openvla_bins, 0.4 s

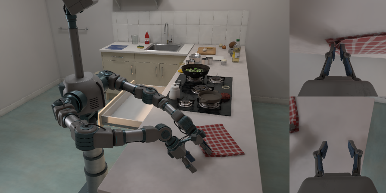R 218 311 1092, 65 71 27, -9 42 -90, 60. L 362 306 1358, 64 73 22, 16 -41 90, 13. Base. Camera 1792, -4 -91 -42

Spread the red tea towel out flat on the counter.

128 128 128 128 128 128 160 129 128 128 127 129 128 14 128 128 128
